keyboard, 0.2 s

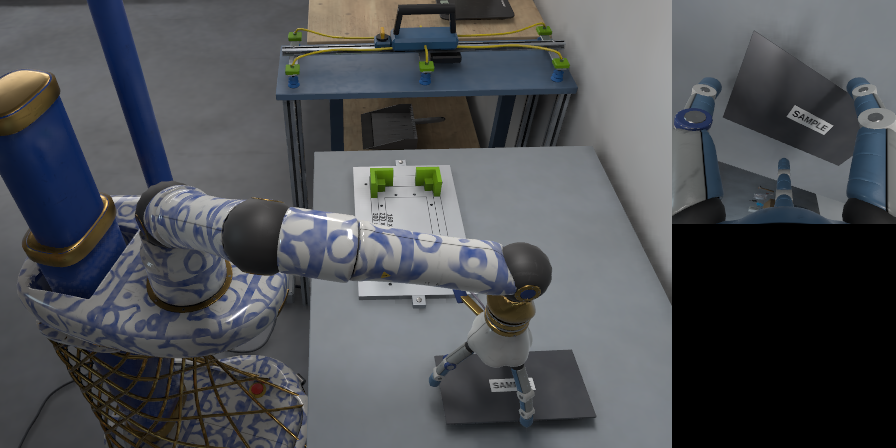R 218 836 488, -1 100 0, 100 1 4, 142, tips 0 -82 147, 71 41 146, -71 41 147. Base. Camera 884, -1 71 70, 100 2 0

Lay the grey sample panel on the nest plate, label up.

> f7 w1
